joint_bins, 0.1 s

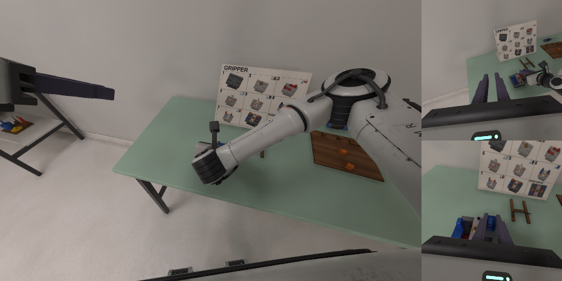R joints 92 13 -116 115 -141 99 130, 503 -97 105, 73 -28 -62, -36 -93 0, 23. L joints 77 73 -41 134 -94 72 32, 455 191 376, 69 -43 -58, -53 -85 0, 19. Torso joints 342. Base. Head -7 48. Camera 149 -9 530, 67 -8 -74, -11 -99 0

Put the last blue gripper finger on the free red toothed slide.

127 128 127 127 127 127 128 0 128 128 128 128 128 128 128 38 128 128 128 128 128 128
